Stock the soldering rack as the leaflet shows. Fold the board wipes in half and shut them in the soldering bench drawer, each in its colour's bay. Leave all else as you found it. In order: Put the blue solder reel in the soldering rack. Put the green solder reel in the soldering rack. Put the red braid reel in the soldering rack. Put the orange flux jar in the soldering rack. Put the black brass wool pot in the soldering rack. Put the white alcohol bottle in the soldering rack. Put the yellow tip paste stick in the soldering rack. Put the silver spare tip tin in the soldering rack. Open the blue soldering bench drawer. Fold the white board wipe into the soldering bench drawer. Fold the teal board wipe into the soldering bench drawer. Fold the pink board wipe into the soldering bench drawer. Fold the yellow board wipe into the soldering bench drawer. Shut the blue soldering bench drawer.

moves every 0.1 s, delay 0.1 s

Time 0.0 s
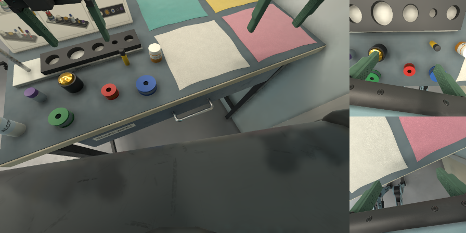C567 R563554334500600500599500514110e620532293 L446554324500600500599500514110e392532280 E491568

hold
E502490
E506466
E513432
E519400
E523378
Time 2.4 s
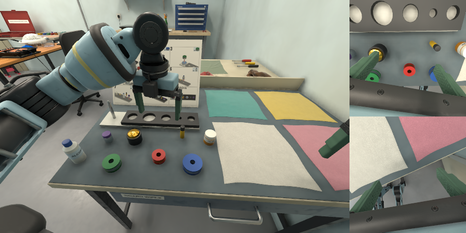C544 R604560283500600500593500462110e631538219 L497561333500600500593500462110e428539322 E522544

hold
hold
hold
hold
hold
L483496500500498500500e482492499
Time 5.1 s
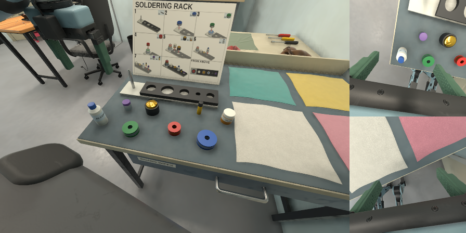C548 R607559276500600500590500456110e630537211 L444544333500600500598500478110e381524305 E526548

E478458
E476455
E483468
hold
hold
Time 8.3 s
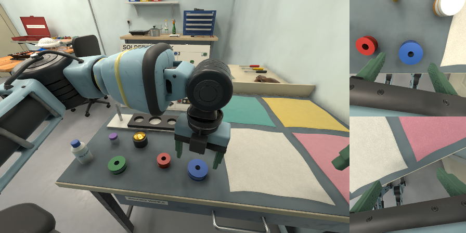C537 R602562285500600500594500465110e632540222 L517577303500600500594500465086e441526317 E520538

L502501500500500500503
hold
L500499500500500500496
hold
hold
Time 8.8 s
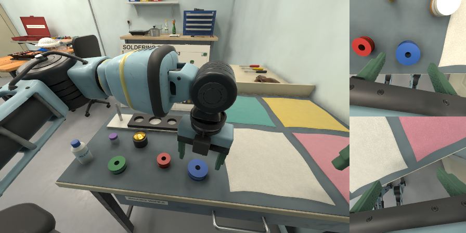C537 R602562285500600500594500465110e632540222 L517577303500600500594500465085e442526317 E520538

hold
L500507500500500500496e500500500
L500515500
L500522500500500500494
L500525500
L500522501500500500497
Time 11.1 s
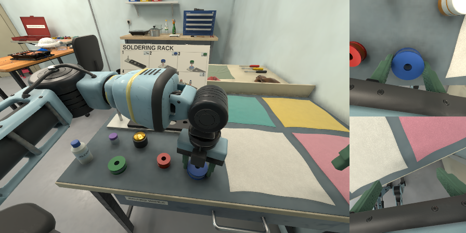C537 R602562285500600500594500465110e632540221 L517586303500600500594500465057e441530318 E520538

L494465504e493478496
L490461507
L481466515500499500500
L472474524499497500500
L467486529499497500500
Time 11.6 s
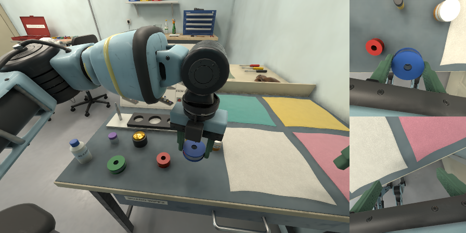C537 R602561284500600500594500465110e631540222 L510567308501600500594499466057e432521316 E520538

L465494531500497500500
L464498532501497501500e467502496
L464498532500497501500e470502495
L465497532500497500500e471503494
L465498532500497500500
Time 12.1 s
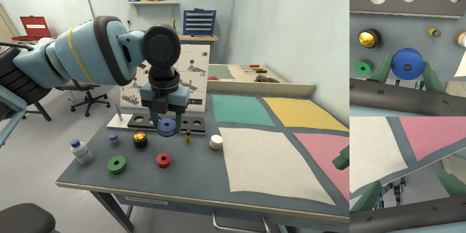C537 R602562285500600500594500465110e632540222 L492565325500600499596499472057e415524314 E520538

L465497532501497500500
L465497531500497501500
L464497531500497501500
L465497531500496500500e482502493
L467497530501497500500e484500493
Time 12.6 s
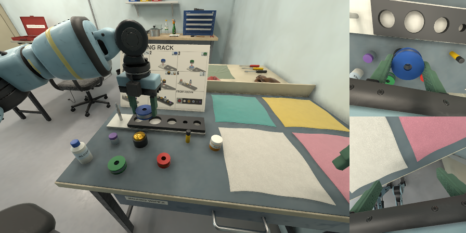C537 R602562285500600500594500465110e632540222 L472563342500600499597500477057e403526311 E520538

L470497527501498500500e489499495
L475498522500498500500
L481499517500498500500
L487499512
L491499507501499501500
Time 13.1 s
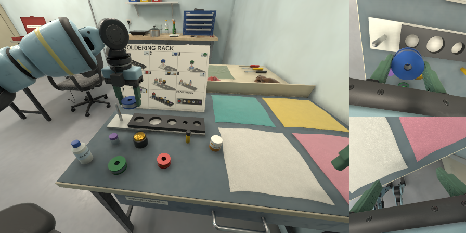C537 R602563285500600500594500465110e632540221 L459563355501600499598499481057e399527309 E520538

L496499503
hold
hold
L494500502
L487500505
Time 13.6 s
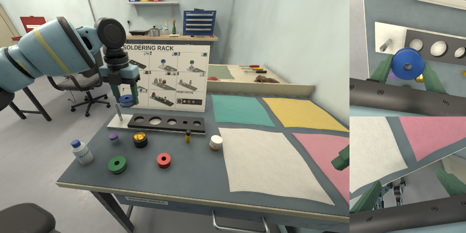C537 R602563285500600500594500465110e632540221 L457563356500600500598500482057e399527309 E520538

L480500506
L477500507
L478501507
L481501506
L487503503
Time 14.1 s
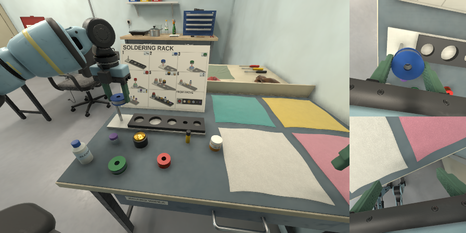C537 R602563285500600500594500465110e632540222 L446563360500600500598500482057e394529307 E520538

L494506501
L498508501
L500509501
L500509500
L500508499
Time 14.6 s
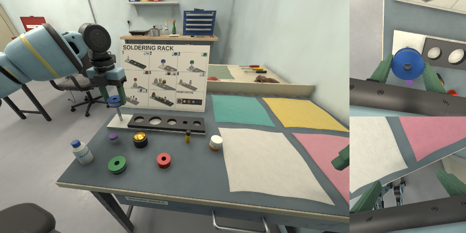C537 R602563285500600500594500465110e632540221 L444567360500600500598500482057e392531306 E520538

L500508500
L500508500
hold
hold
hold
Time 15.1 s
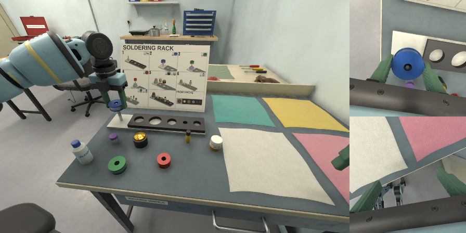C537 R602563285500600500594500465110e632540222 L444570360500600500598500482057e391532306 E520538

L500505500e500499499
L500510500e499500498
L500514500
L500516500
L500516501
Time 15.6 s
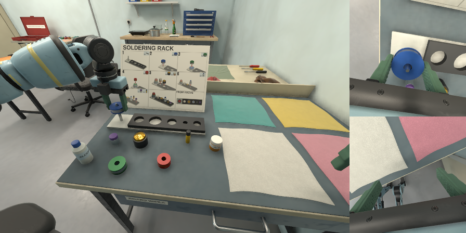C537 R602563285500600500594500465110e632540222 L444575360500600500598500482057e391533305 E520538

L500516500
L500516500
L500517500
L500514500
L500511500
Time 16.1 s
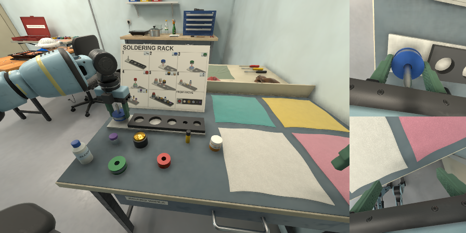C537 R602563285500600500594500465110e632540221 L444584360500600500598500482057e390537305 E520538

hold
L500501500
hold
hold
L500500500500500500515
L500500500500500500506
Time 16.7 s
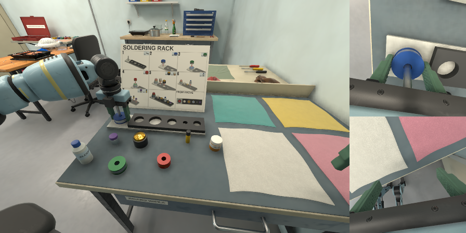C537 R602563285500600500594500465110e632540222 L444586360500600500598500482062e390537305 E520538

hold
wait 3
L500496500
L500489500
L500481500
L500476500
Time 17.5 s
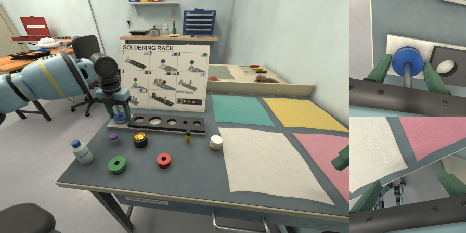C537 R602563285500600500594500465110e632540222 L444583360500600500598500482063e390536305 E520538

L500476500e502488501
L500480501
L500487500
hold
hold
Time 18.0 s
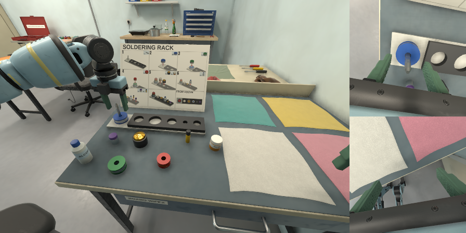C537 R602562285500600500594500465110e632540222 L444573360500600500598500482063e391532305 E520538

hold
L500493500
L500485500
L501476498
L502473494500500500505
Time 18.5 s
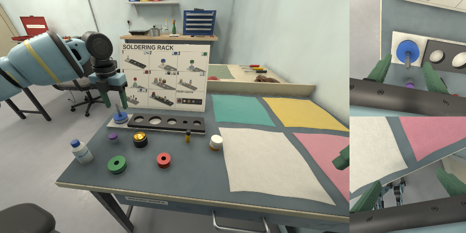C537 R602562285500600500594500465110e632540222 L444568360500600500598500482063e392530306 E520538

L506480479
L510490464
L512498455e485497489
L513502452
L513503452
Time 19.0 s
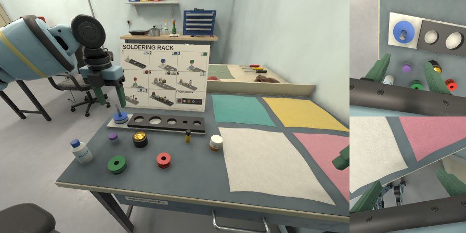C537 R602562285500600500594500465110e632540222 L449561342500600501598500482068e386528302 E520538

L513504452499500499503
L513504452
L513506452
L512513456
L510521462
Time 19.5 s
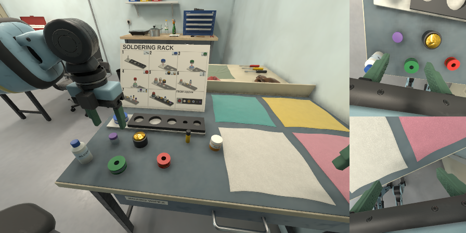C537 R602562285500600500594500465110e632540222 L455564319500600501598500482071e383529299 E520538

L507526472e497503498
L504527482499500500500
L502522490
L501516494
L500508497
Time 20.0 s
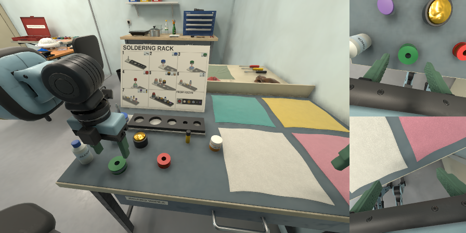C537 R602563285500600500594500465110e632540221 L458577307500600500598500482071e382532299 E520538

hold
hold
hold
L501507500
L501514500500500500496
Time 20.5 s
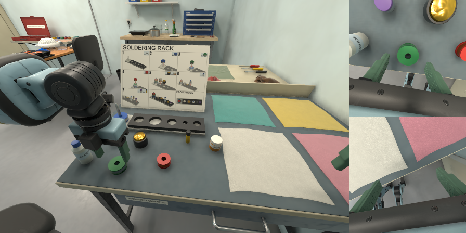C537 R602563285500600500594500465110e632540222 L458579307500600500598500482071e381533299 E520538

L500520500
L499523501
L500521501
L500515500
L500508499
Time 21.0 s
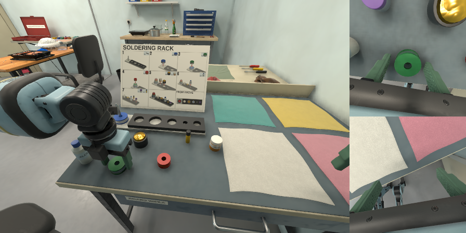C537 R602563285500600500594500465110e632540221 L458590307500600500598500482067e381537299 E520538

hold
L500500500500500500503
L500500500500500500494
hold
hold
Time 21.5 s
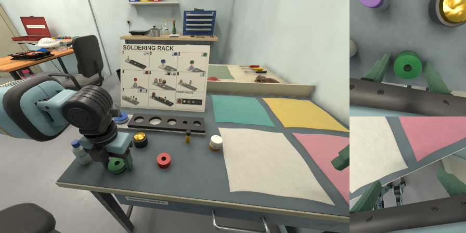C537 R602563285500600500594500465110e632540222 L458590307500600500598500482061e381538299 E520538

L500500500500500500494
hold
L500500500500500500494
hold
L500500500500500500494
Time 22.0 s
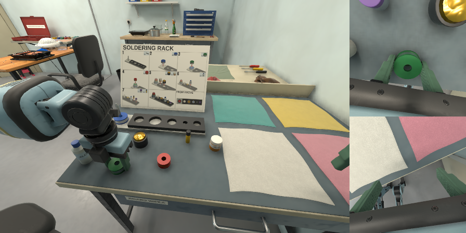C537 R602563285500600500594500465110e632540222 L458590307500600500598500482049e381538299 E520538

hold
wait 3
L500493501
L500485501
L501475502
L501468503
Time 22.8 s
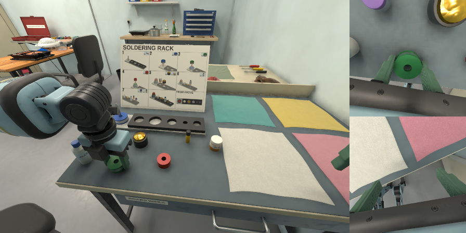C537 R602563285500600500594500465110e632540222 L458586307500600500598500482049e381536299 E520538

L500460506e503483500
L498457511e504481500
L494462523
L490473535
L487485544
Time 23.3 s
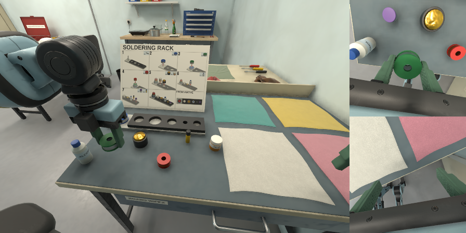C537 R602562285500600500594500465110e632540222 L456566315501600500598499482049e383529299 E520538

L486493548
L486497548
L486497548e508499506
L486497548e510497507
L487498546e513497509
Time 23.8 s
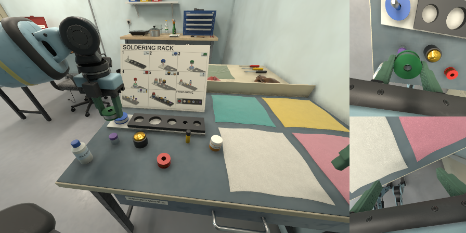C537 R602562285500600500594500465110e632540222 L449562341501600499598499482049e387528302 E520538

L489500540e512498508
L491503534
L493503525
L496503517
L498502509
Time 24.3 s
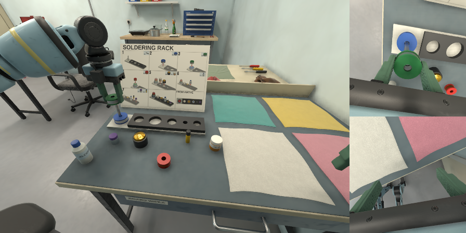C537 R602562285500600500594500465110e632540221 L444562359501600499598499482049e392528306 E520538

hold
hold
hold
L500503501
L500506501
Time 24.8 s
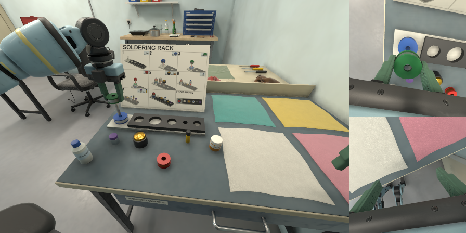C537 R602562285500600500594500465110e632540222 L444563360500600500598500482049e393528306 E520538

L500509501
L500509501
L500509501
L500509500
L500509500
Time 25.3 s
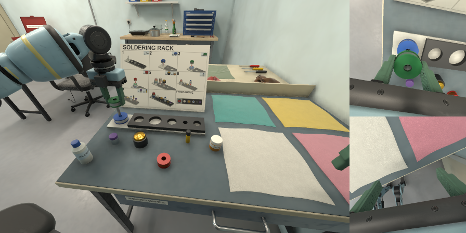C537 R602562285500600500594500465110e632540222 L444568361500600500598500482049e392530306 E520538

L500508500
L500505500
hold
hold
L500506500
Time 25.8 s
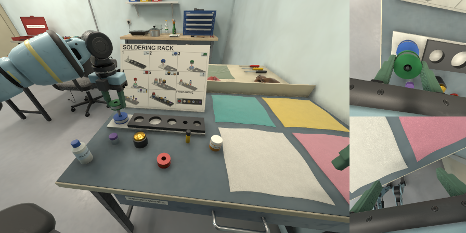C537 R602562285500600500594500465110e632540222 L444570361500600500598500482049e392531306 E520538

L500514500
L500519500
L501519500
L501517500e498502499
L500515500
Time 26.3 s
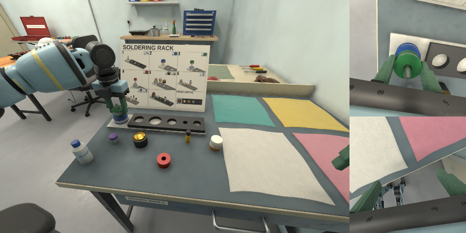C537 R602562285500600500594500465110e632540222 L444580361500600500598500482049e391535306 E520538

L500508500
hold
L500500500
hold
L500500500500500500514
L500500500500500500512
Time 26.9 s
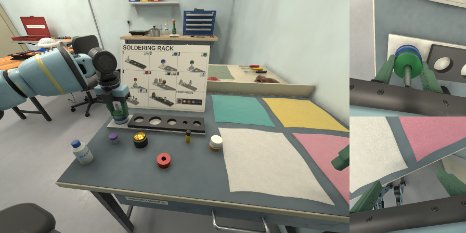C537 R602563285500600500594500465110e632540222 L444581361500600500598500482062e390535306 E520538

hold
hold
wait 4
L500494500
L500486500
L500478500
